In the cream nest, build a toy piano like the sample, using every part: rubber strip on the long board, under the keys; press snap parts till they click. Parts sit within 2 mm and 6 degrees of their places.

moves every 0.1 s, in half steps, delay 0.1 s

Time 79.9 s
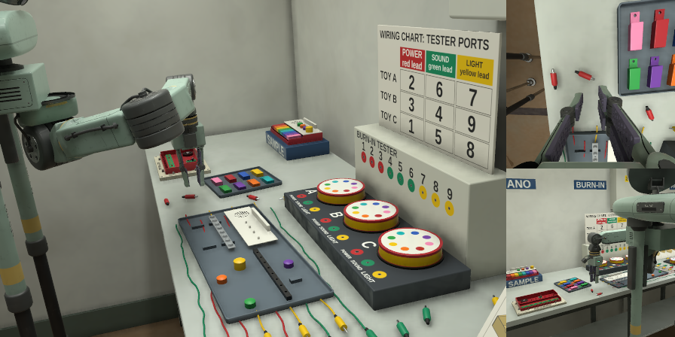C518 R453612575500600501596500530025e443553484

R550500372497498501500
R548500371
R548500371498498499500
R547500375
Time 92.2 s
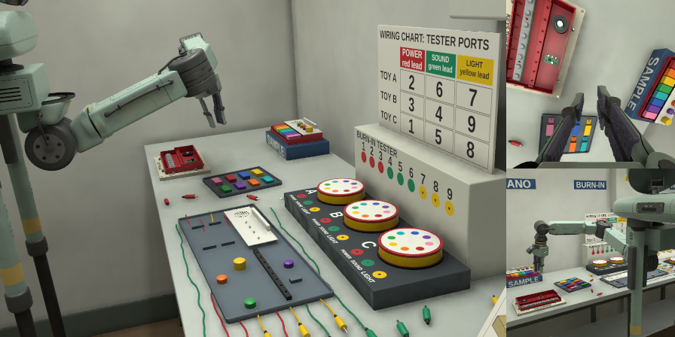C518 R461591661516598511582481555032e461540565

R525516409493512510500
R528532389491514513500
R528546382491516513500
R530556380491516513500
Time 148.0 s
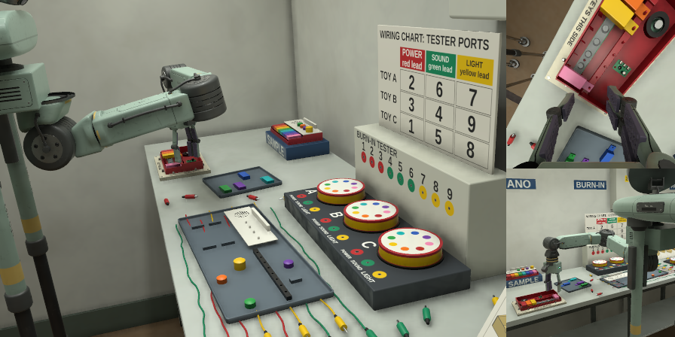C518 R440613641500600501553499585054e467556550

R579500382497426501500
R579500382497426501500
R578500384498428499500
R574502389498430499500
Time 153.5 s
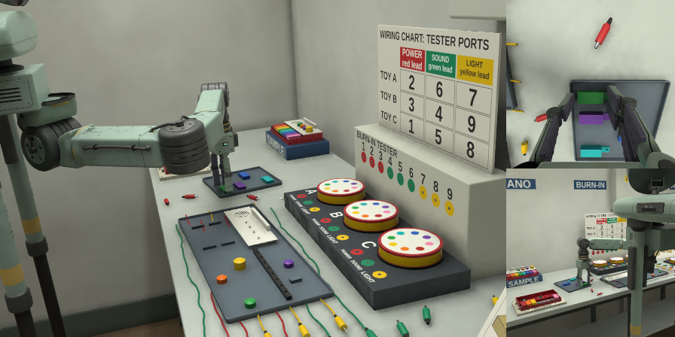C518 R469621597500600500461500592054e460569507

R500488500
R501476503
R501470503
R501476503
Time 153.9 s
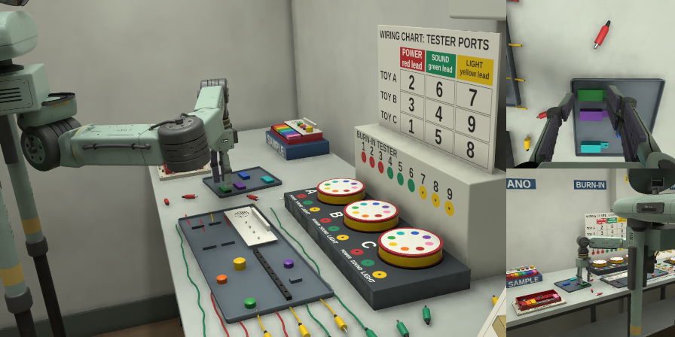C518 R469616597500600500461500592054e460566508

hold
hold
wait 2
R501510498
R502520497
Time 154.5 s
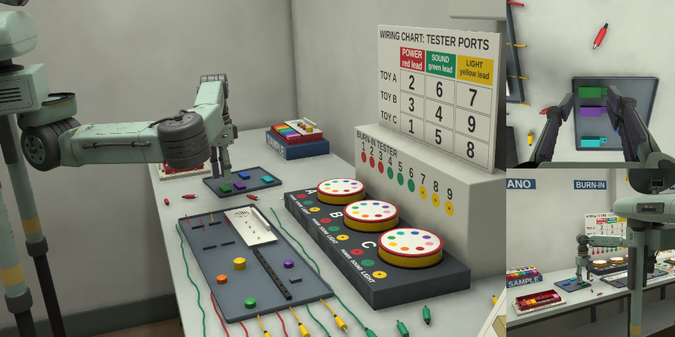C518 R469616597500600500461500592054e460566508

R502526497
R500524500
R500518500
R500510500
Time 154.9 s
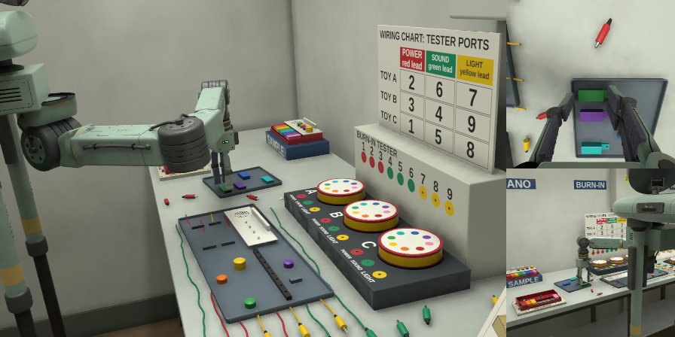C518 R470621597500600500461500592054e460568507

hold
hold
R500500500500500500485
hold
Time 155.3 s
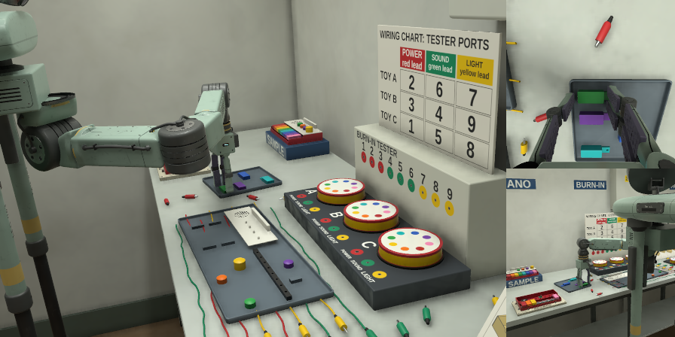C518 R470621597500600500461500592053e460569507

hold
hold
hold
hold
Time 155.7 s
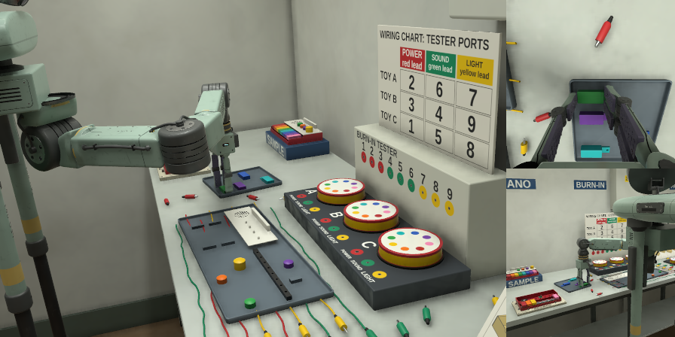C518 R470621597500600500461500592044e460569507

R500500500500500500494
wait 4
R500484500
R500468500
R500454500
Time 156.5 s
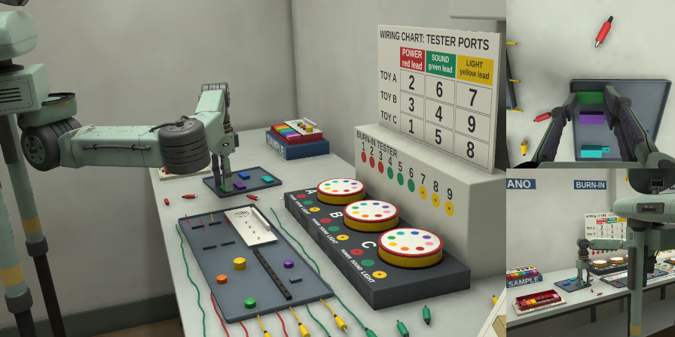C518 R470619597500600500461500592044e460567507

R500456500
R500470500
hold
hold
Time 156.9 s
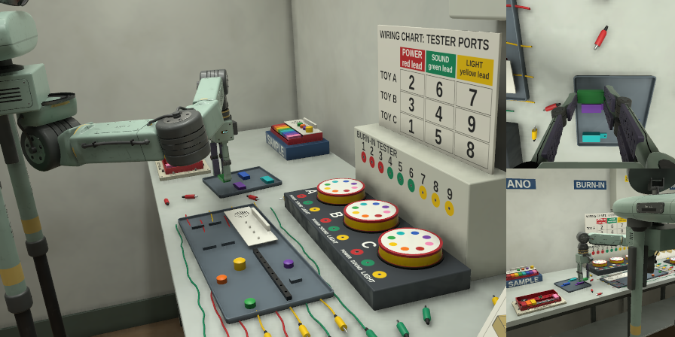C518 R469612597500600500461500592044e460564508

hold
hold
R496494507500504500500
R488486518500512500500
R469488542500528500500
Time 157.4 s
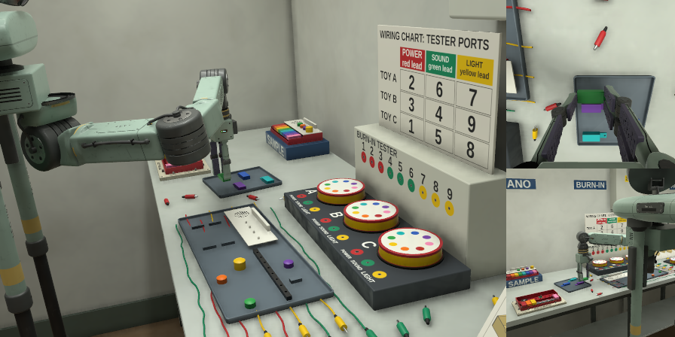C518 R469611598500600500464500593044e461563509

R452496569500546500500
R435500594500562500500e528480591
R427500605501572498500e527480604
R422500609501576498500
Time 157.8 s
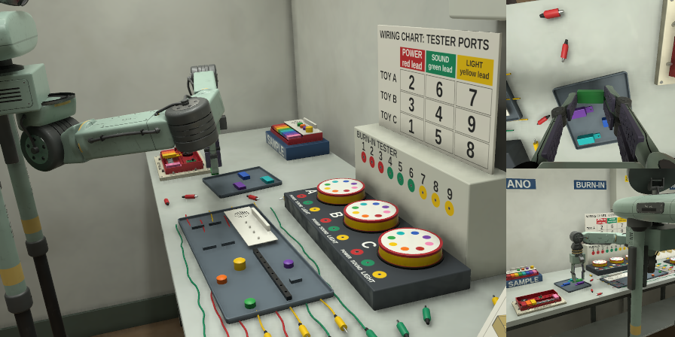C518 R456610616500600499504501600044e466558527

R420500613502578501500
R419500614502578501500
R419500614503578499500
R423500612503578499500
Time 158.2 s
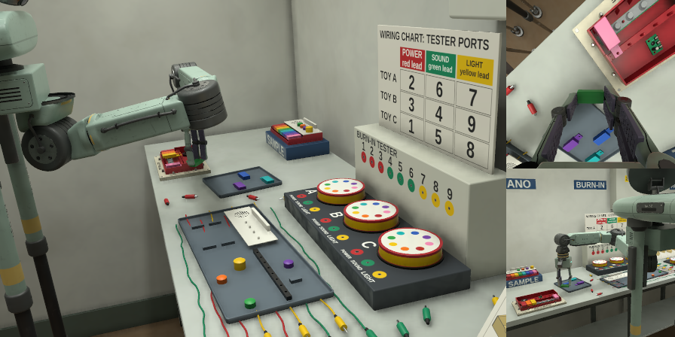C518 R442610636500600499550501586044e467553553

R422498614503578499500
R425500609502576501500
R428500601503570499500
R445500579503554499500
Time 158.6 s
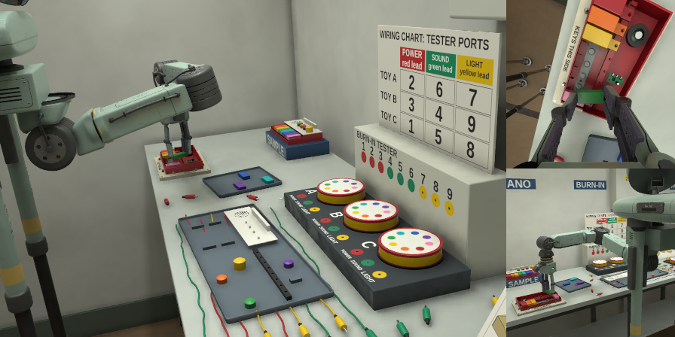C518 R426610659500600499588501548044e459549578

R463500555503536499500
R484506528502520501500
R494510508502508501500
R499508502
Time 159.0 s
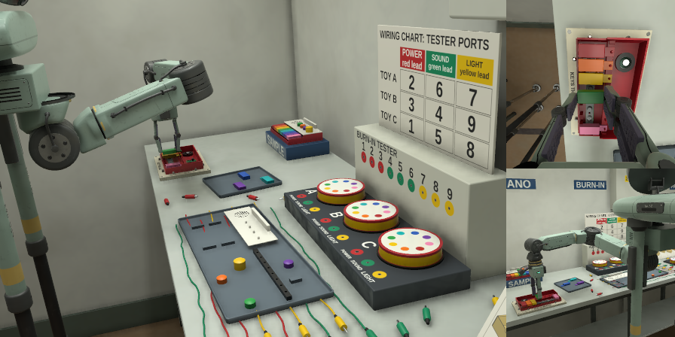C518 R419611668500600500596500526044e456549586

hold
hold
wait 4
R502504501
R502508501
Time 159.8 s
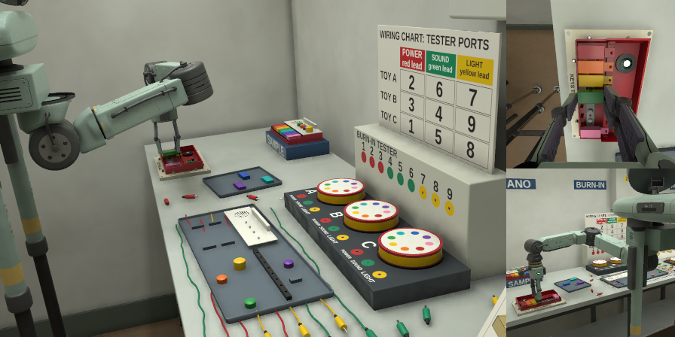C518 R419612669500600500597500526044e456549586

R500514500
R500516500
R500516500
R500512500
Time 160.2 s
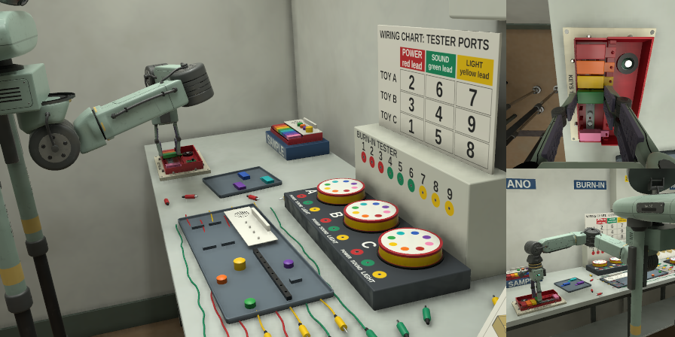C518 R419614669500600500596500526044e456550586

R500510500
R500506500
hold
hold
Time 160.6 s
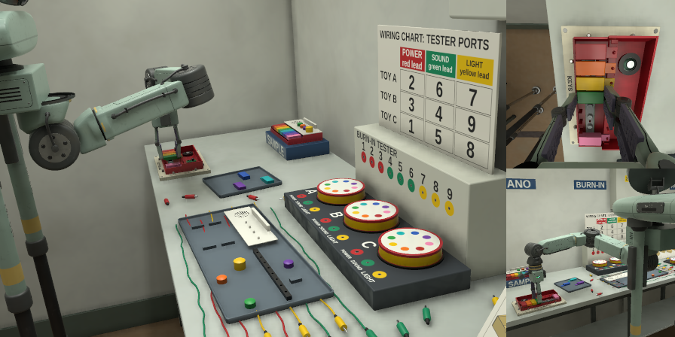C518 R419616669500600500597500526044e456551586

R500502500500502500514
R500500500500502500505
hold
hold
hold
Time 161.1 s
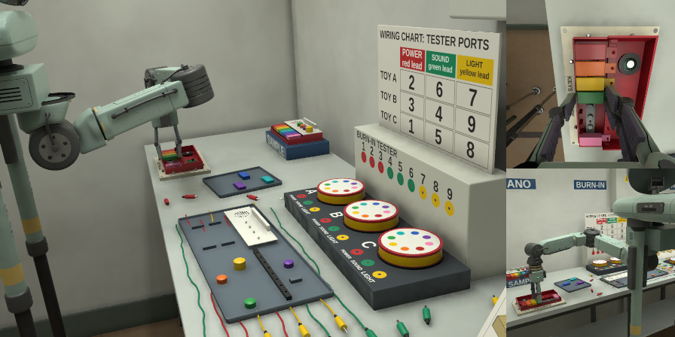C518 R419616669500600500597500525049e456551586

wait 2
R500490500
R501480498500498500505
R505480496500496500500
R513490492500492500500
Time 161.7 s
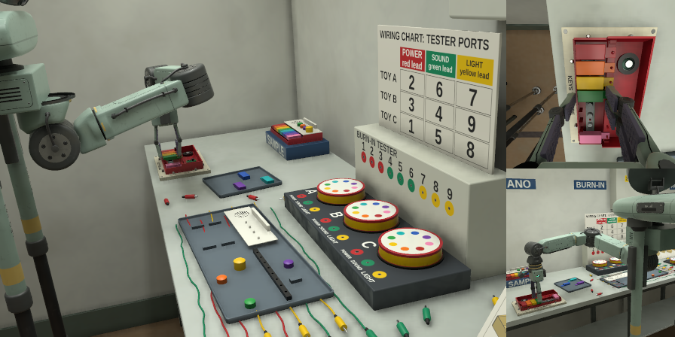C518 R419613668500600500596500527054e456549586

R533496476500480500500
R557498458500466500500
R583500440500450500500
R598500429499440502500
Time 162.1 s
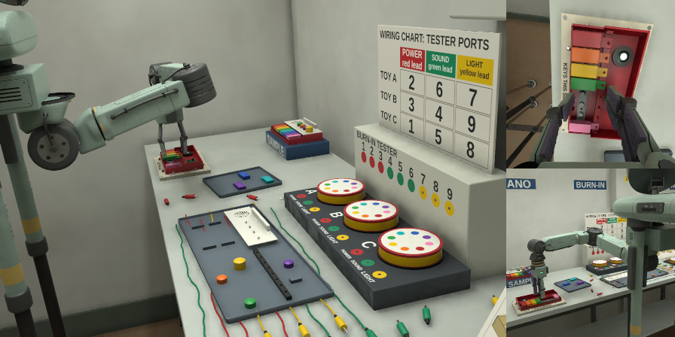C518 R430613661500600501588499548054e461550575

R604500423497436501500
R605500421498434499500
R605500421500434500500
R605500421500436500500
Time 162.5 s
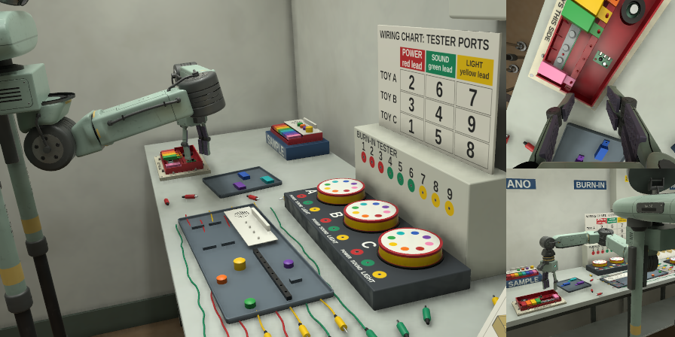C518 R449612646500600500561500579054e467554555

R607502422498434499500
R606500424498434499500
R607500422498434499500
R607500420500434500500
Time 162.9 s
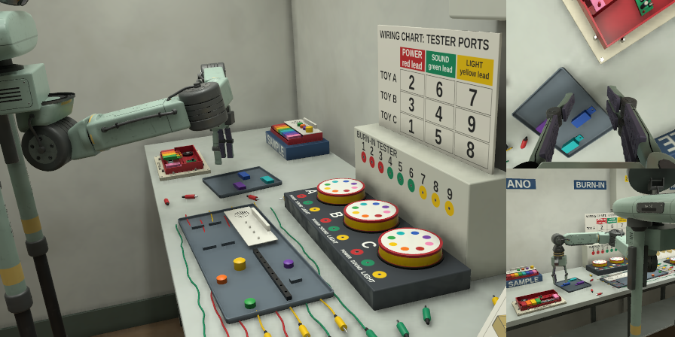C518 R471612630500600500520500598054e467557538

R605500421500434500500
R602500424498436499500
R583502440499448497500
R562504455499460497500
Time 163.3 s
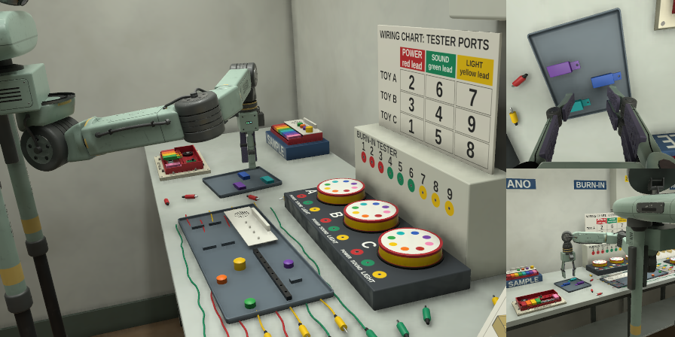C518 R494613613499600500471499596054e466560528

R536512476498476499500
R515518488498490499500
R504516498
hold
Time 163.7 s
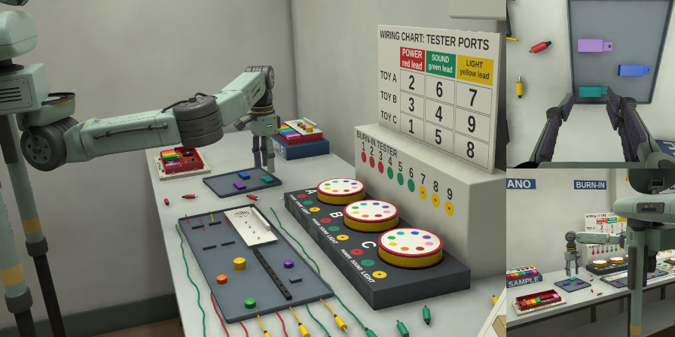C518 R499615610500600500461500592054e466561526

R499500502
hold
hold
hold
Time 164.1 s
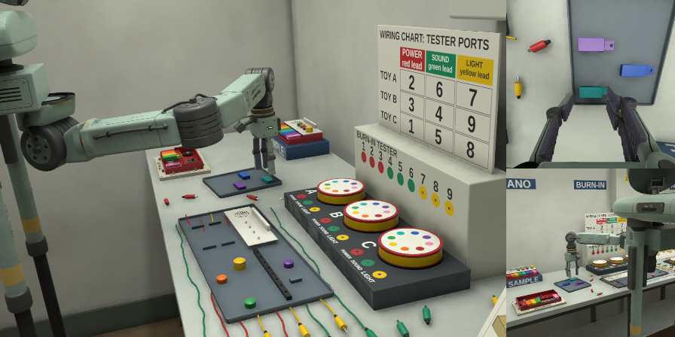C518 R499615610500600500461500592054e466561526

R499510502
R499520502
R499526502
R500524500
R500518500
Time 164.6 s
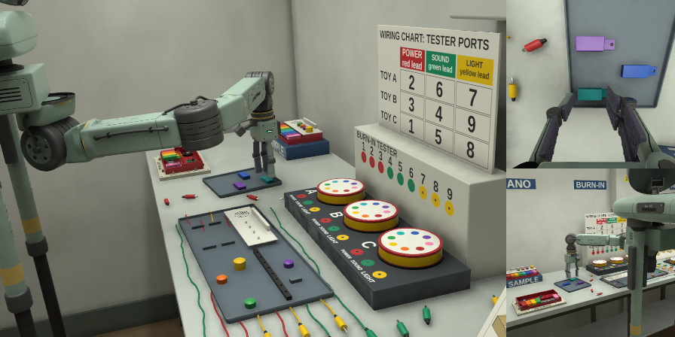C518 R499619610500600500461500592054e466563526

R500512500
hold
hold
R500500500500500500485
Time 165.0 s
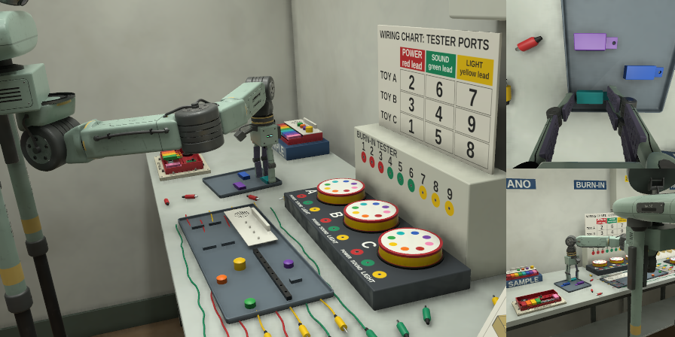C518 R499621610500600500461500592054e466564526

hold
hold
hold
hold
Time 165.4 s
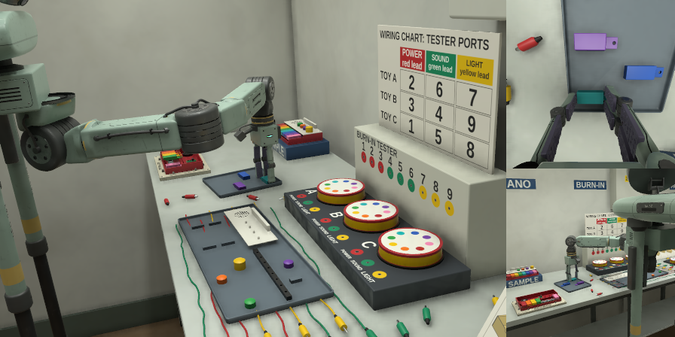C518 R499621610500600500461500592045e466564526

hold
R500500500500500500494
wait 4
R500484500
R500466500e498490499
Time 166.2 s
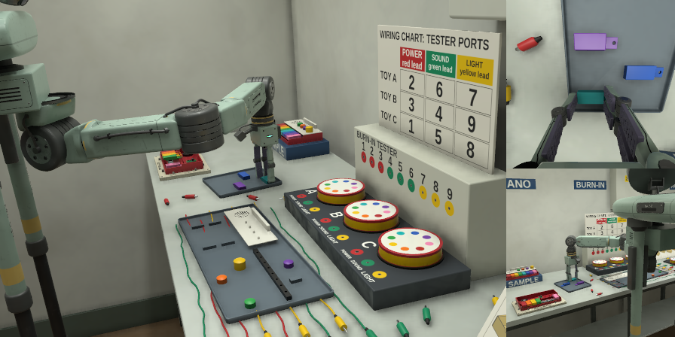C518 R499621610500600500461500592044e466564526

R500454500
R500456500
R500470500
hold
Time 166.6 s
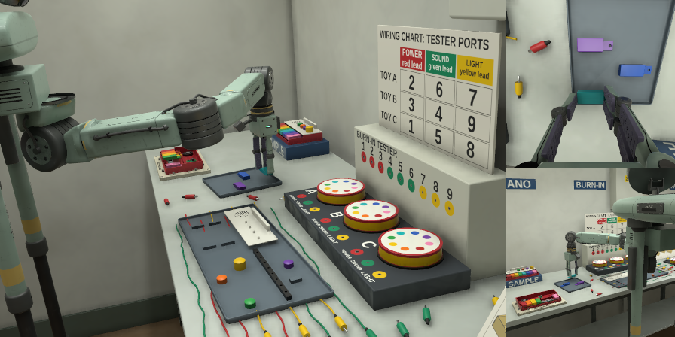C518 R499612610500600500461500592044e466560526

hold
hold
hold
R495494504500504500500
R486488510500510500500
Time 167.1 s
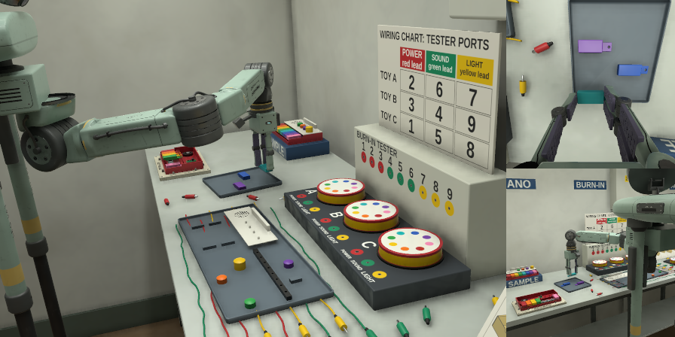C518 R499612610500600500462500592044e466560526

R463488526500524500500
R438496543500538500500
R413500558500552500500
R398500569502562501500
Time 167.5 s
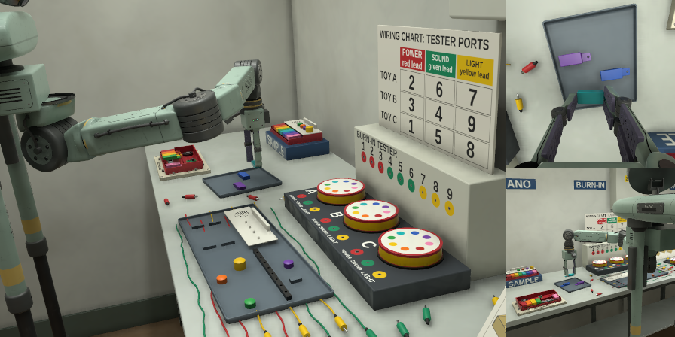C518 R487610618500600500486500599044e466558531

R393500573502566501500
R395500571502566501500
R391500574499568502500
R391500574499570502500
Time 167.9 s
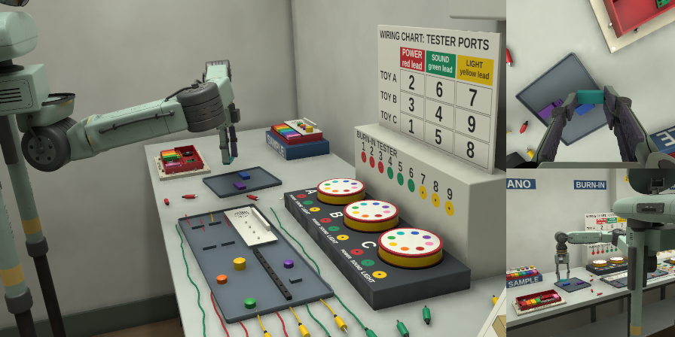C518 R465610633500600500533500595044e467554543

R391500574502570501500
R392500572503568499500e492488581
R391500574502568501500
R393500573502568501500
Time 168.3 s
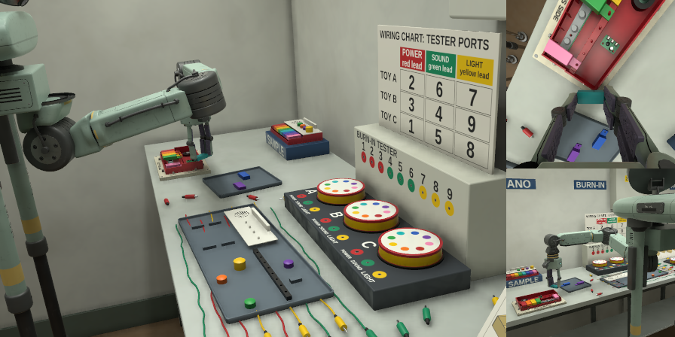C518 R442610648500600500573500568044e465551561

R398500569502566501500
R405500564500560500500
R429500549500546500500
R456500530502530501500
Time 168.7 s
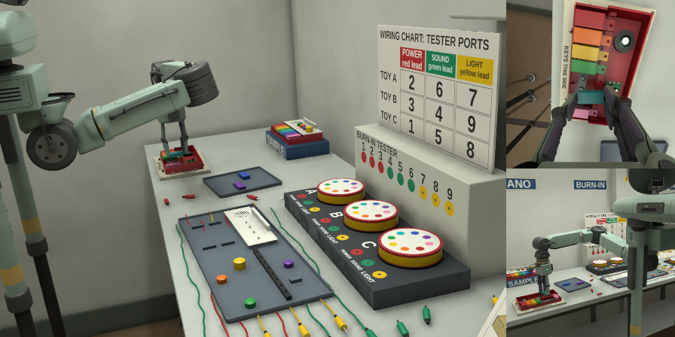C518 R423611661501600499594500533044e459547579

R478504514502516501500
R492510504
hold
R500504500
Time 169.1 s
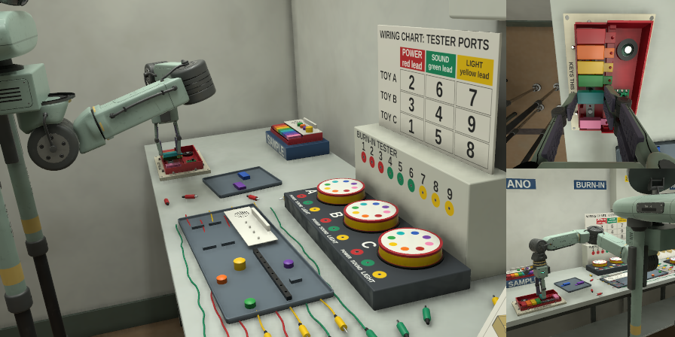C518 R420612663500600500596500526044e458548581

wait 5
R500504500
R500508500
R500512500
R500514500
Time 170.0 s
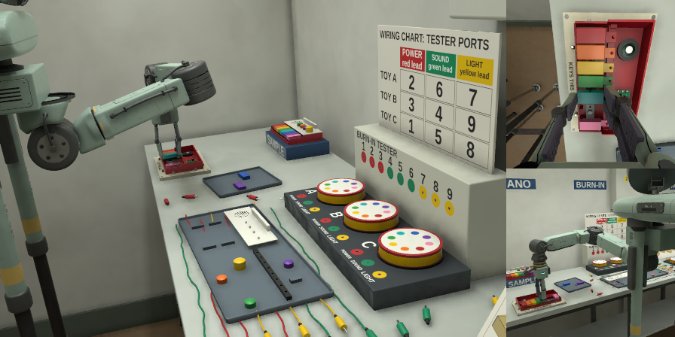C518 R420613663500600500596500526044e458548581

R500514500
R500512500
R500510500
R500508500
